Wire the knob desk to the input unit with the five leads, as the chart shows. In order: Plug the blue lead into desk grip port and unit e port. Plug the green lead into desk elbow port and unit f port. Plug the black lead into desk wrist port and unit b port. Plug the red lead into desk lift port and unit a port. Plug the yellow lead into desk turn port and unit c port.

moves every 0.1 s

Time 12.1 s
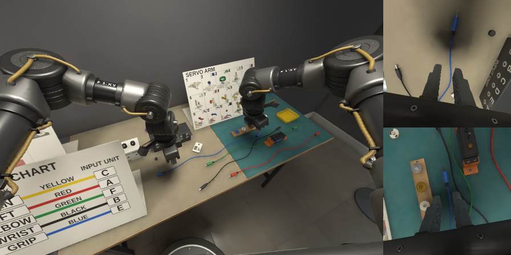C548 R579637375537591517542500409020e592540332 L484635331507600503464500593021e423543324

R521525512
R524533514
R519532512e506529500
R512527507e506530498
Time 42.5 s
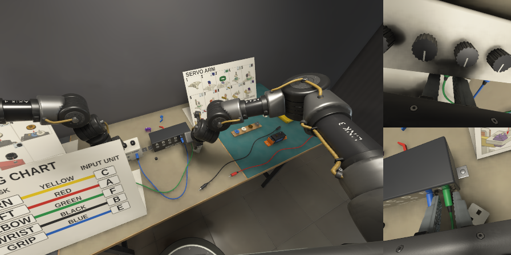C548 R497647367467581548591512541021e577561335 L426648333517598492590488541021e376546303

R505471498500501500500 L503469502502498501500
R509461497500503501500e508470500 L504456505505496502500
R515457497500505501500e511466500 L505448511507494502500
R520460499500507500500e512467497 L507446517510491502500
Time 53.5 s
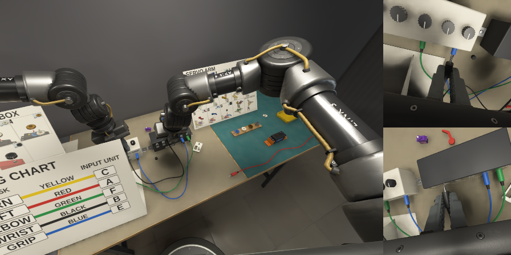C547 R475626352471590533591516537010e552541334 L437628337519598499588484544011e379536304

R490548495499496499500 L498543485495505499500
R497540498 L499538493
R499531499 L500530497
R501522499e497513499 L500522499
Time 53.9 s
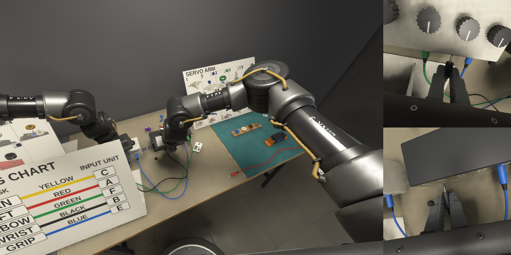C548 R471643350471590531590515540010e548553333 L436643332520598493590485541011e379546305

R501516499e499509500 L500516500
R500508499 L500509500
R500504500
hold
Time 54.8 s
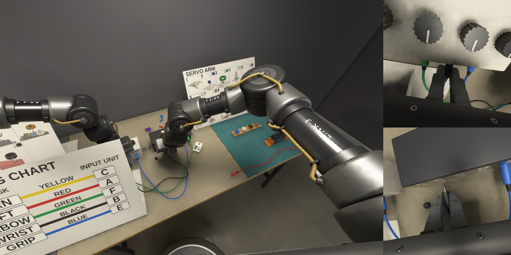C548 R471647351471590532590515540010e547556333 L436648333520598494590485541011e379549306

R497499505 L498499505
R497499505 L497499505
R498500506 L497500506
R498500505
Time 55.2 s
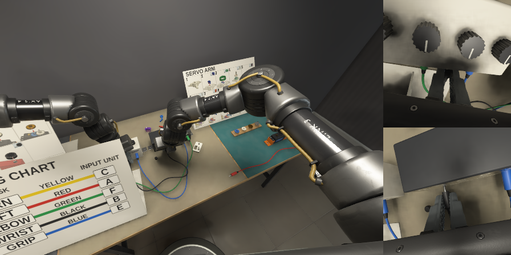C547 R470647353471590531590515540010e546556334 L435648335520598493590485541011e380550307

hold
R499500503 L499499503
hold
hold
R498500504 L498499505
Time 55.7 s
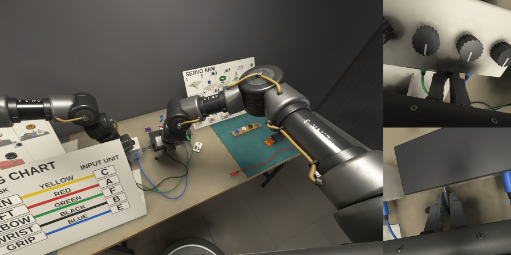C547 R470647353471590531590515540010e546556334 L435648335520598493590485541011e380550307

R497500507 L496499508
R496500509 L496499509
R496500510 L496499510
R495500512 L495499512
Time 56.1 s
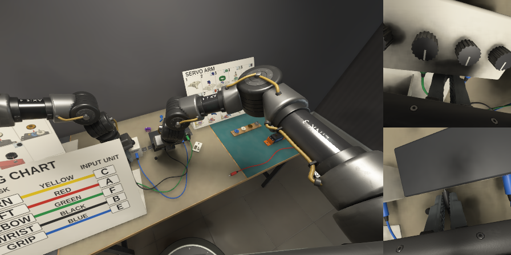C547 R469647355471591530590515541010e545556334 L434648337520598492590485541011e380550308

R494500514 L494500514
R495501512
R495500511
R497500507 L497500506
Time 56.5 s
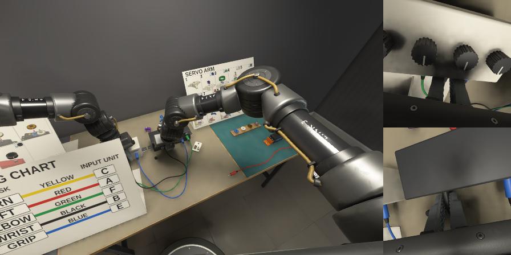C547 R469647356471591530590515541010e543556334 L433648339520598492590485541011e380550309

R499500503 L499499502
R500500501 L500499500
R500500500 L501499499
R500500500 L501499498
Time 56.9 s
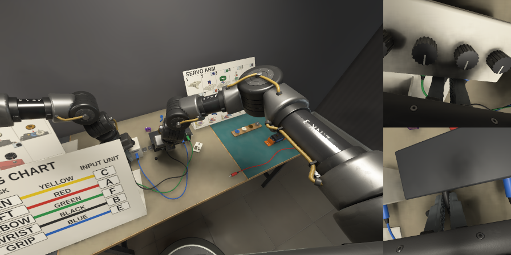C548 R470647354471590531590515540010e546556333 L434648337520598493590485541011e380550306

hold
R500500500
hold
hold
R500500500500500500510 L501499498500501500510
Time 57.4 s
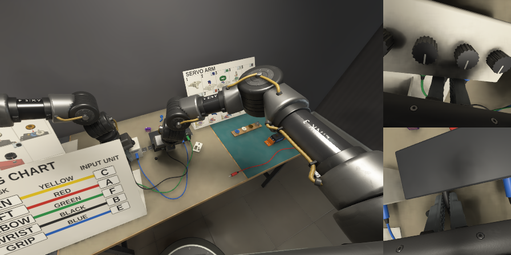C548 R469647354471590531590515540010e546556333 L434648337520598494590485541011e380550306

hold
hold
R501500499
hold
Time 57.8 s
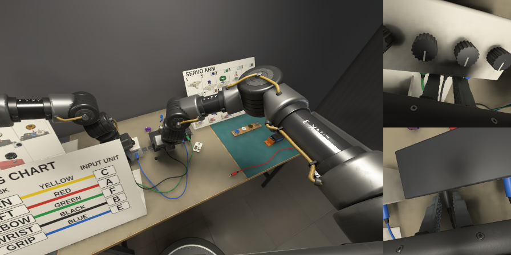C548 R469647355471590531590515540020e546556333 L435648337520598494590485540021e380549307

hold
R500494499 L500495500
R502484498 L500485499501499500500
R506471497501501501500 L501472502503497501500e496478496
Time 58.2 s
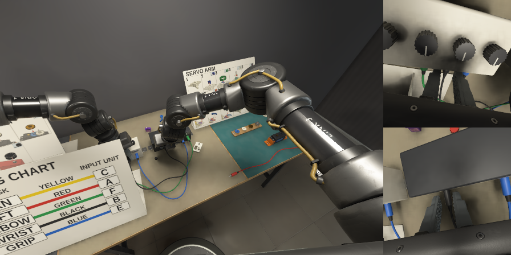C548 R470644354471590531590515540020e546554333 L435645336520598494590484541021e379548306

R512461496503503502500 L502461506507494503500
R518458496504504503500 L502460511511492504500
R523463497504505503500 L502465515513490504500
R525471498503506503500e525477501 L502472518514488503500
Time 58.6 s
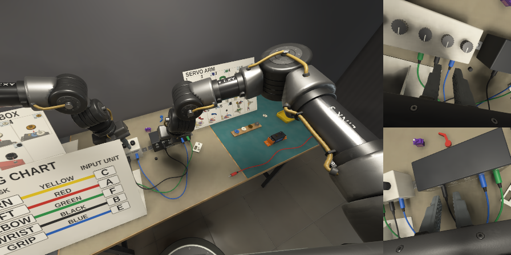C547 R478628353469587538592517536020e554544335 L435629342514598512585482549021e377538304

R525478499503506503500e523480500 L502477520514487503500
R527481501504506502500 L502479519514487502500
R529482501504506502500 L503479519515487501500
R531483500503507503500 L505478518514487500500
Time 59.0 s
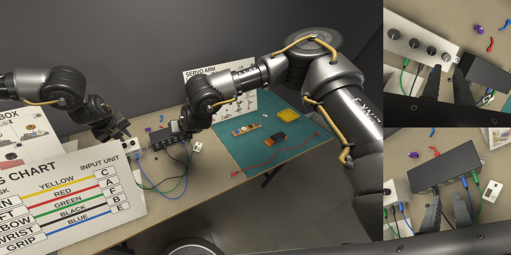C548 R489620353469584545594519529020e564537334 L436621349508594534575472560021e378533303

R534483500502507503500 L506477518514486499500
R537483501502508502500 L509473517513486497500
R542481502502509502500 L511469515511485495500e511481503
R545479501501510501500 L514463511509485493500e513476502
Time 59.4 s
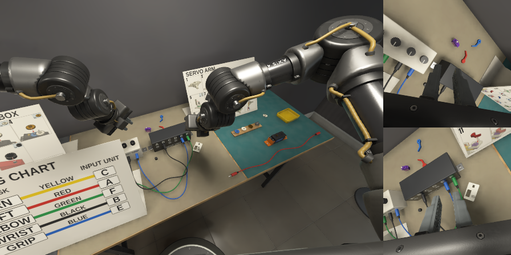C548 R505612353472581551596522518020e577531333 L440609356504587550560458568021e382528304

R549477501499511500500 L518460506507485491500e514474501
R551477502498511500500 L523460499504485489500e515474500
R552479504498512499500 L526463494501486488500e516474499
R551482505499512499500 L528471488499486487500
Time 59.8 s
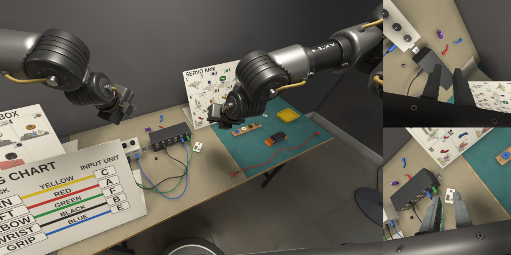C548 R525603355480582553598522502020e593523327 L449593355506583555538447576021e388517305

R549485506499511499500 L530478483498487486500
R546488507499511499500e533490483 L530487479497487487500
R541492508499510499500e527493485 L529497476496489488500
R534495508500508499500e522497488 L526503477497490489500
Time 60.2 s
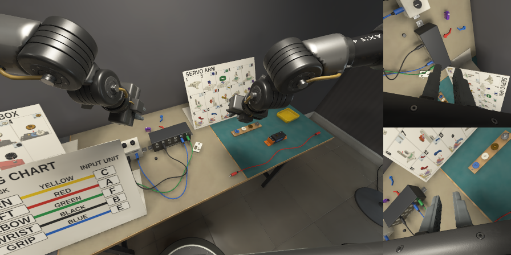C548 R543599358489583555597521488020e606519321 L461589346512584553514445582021e395511306

R526499507500507500500e518501491 L521507480497492491500
R519500506500505500500 L516508484498494494500
R513500505500504500500 L511508487499496495500
R508500503 L507506491499498497500
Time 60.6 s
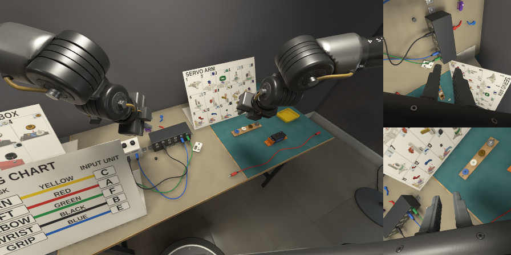C548 R551599360492583556596522481020e612520317 L467592340515584553503446584021e401510309

hold
hold
R500500499
hold
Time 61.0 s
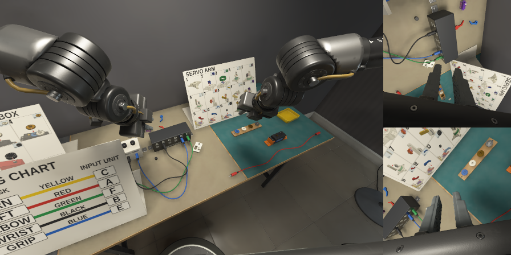C548 R551599360493583556596521481020e613520317 L468593340515584552502447585021e402511309

B501500499
R500500500 B504500491
B511500475
R501501501 L502500501 B519499457
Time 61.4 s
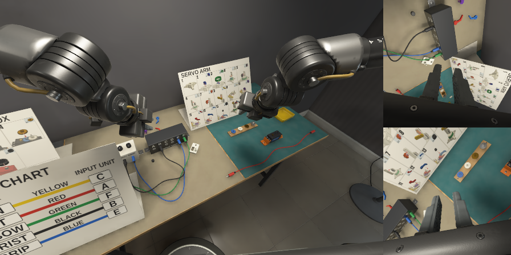C547 R551598360493583556596521481020e614520318 L468592340515584553502447584021e402511310

R503502502500500500500 L503501503 B526499443
L504501504 B529498436
B530498433
R501499499 B529498436
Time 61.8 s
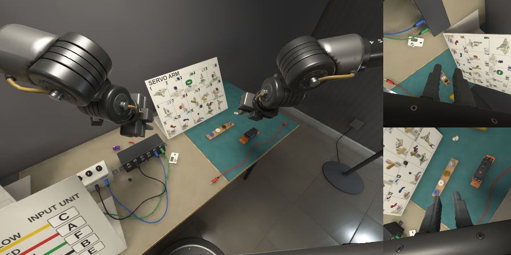C548 R552599360493583556596521481020e613520316 L468593340515584552502447585021e402511308

B526499443
B520499456
L499500499 B513500473
R498499499 B505500489
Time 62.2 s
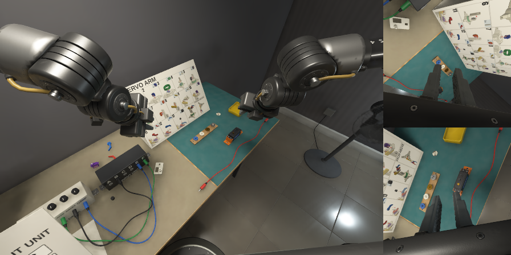C548 R552599360492583556596521481020e613520316 L468593340515584552502447585021e402511308

R496498498 L497499497
hold
hold
R501501501
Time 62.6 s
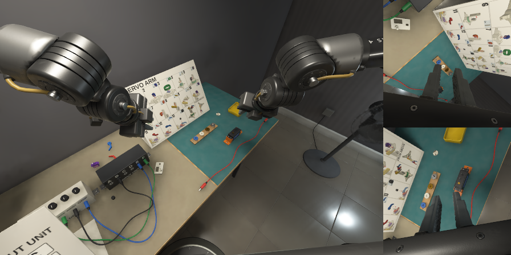C547 R551598360493582556596521481020e613520318 L468592340515584552502447585021e402511310

hold
hold
hold
R509501503500503500500 L507503492499497497500
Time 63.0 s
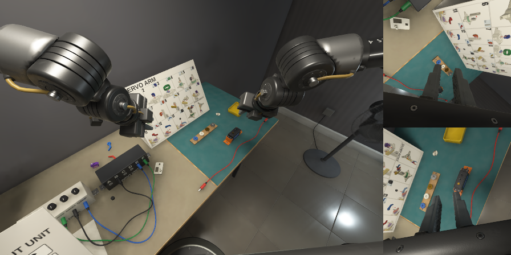C548 R551599360493583556596521481020e613520317 L468593340515584552502447585021e402511309

R521504509500506500500 L517509487497493493500
R532509515500508500500 L527516482495490490500
R538513519501509501500 L533520479494488488500
R538518521502510501500 L534524477493487488500
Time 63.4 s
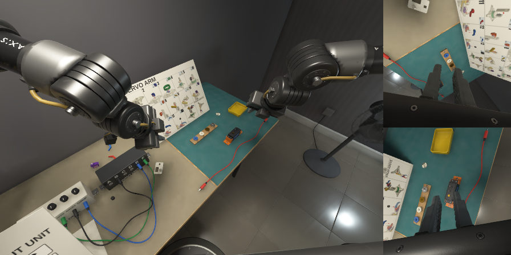C548 R564603367499582557593522470020e620525314 L479599332520585549482454587021e411513314

R537521523502510501500 L533526477492486488500
R535523525501510500500e512518496 L532528479491486489500
R533525526500511499500 L532528480490486491500
R530525526499511498500 L531526482489486493500
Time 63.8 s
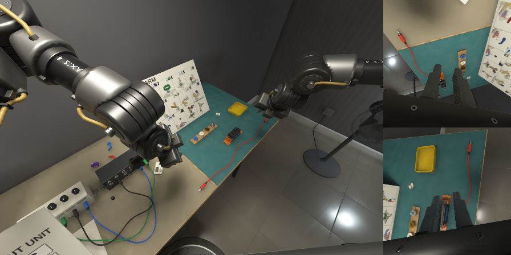C548 R578613377508582557587522457020e625533313 L492611323523588542459469586021e428520320

R528524525498511497500 L530524483488486495500
R525521524498511495500 L528521485487486497500e532512504
R522520523497512494500 L526518486486487499500
R519519523496512493500 L524516487486487501500
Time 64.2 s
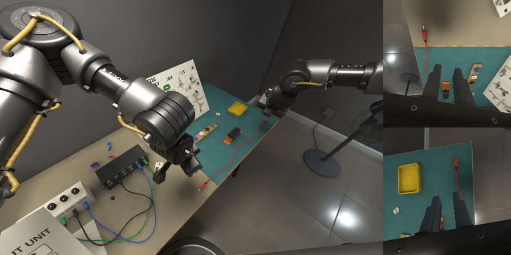C548 R587621386520583552581516444020e620538318 L502618318519593532444484581021e441525322

R517519522496512492500 L523516488485487502500
R515521521496511492500 L522518489486488503500
R514523519497510492500 L519520490487489503500
R510523514498508493500 L514522493490492503500
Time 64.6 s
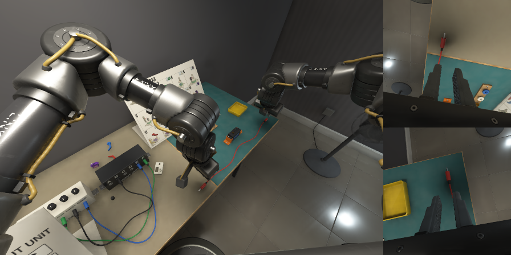C548 R595631395538583542572503430020e607544326 L512627313511598514429498571021e452532322

R506522508499505495500 L508521496494495502500
R501519503 L504518498
R500515501 L501514498499499500500
R499508500500500500500 L500508499
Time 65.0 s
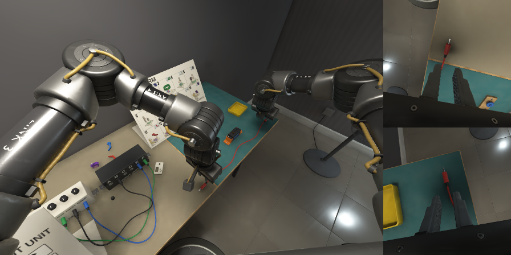C548 R596638396541582540570500428020e602550329 L514633312509599510427500569021e455539323

hold
hold
L500500500
hold
R505504505 L501506500
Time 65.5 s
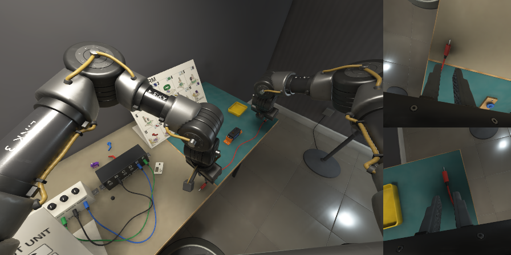C548 R596638397541582540570500428020e602550329 L514634312509599510427500568021e455540323

R514511514500499500500 L502516500501501500500
R520519520500498500500 L503525501501502499500
R521522522500498500500 L503530501500502499500e503521501
R517522518 L502529501
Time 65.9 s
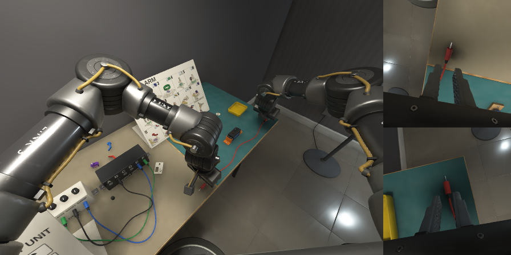C548 R601644402541582540571500429020e600556329 L514641313510599510428500570021e456546324

R512519513501499500500 L501527500500501500500
R507516507501499500500 L500522500
R504513504 L500518500
R502511502 L501514500e497519500
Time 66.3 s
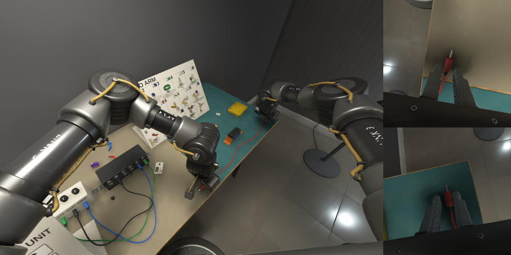C548 R606652407540582541571500430020e597562330 L515652313510599510429500570021e458554323

R501508501 L500511500e496518500
R500505500 L500507500e496514500
R499502500
hold
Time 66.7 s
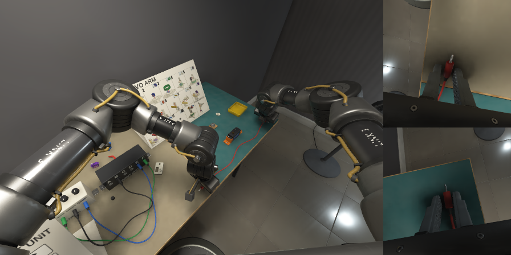C548 R606654408540582541571500430020e596564330 L515656313510599510429500570021e457560323

hold
R500500500500500500480 L500500500500500500480
hold
hold
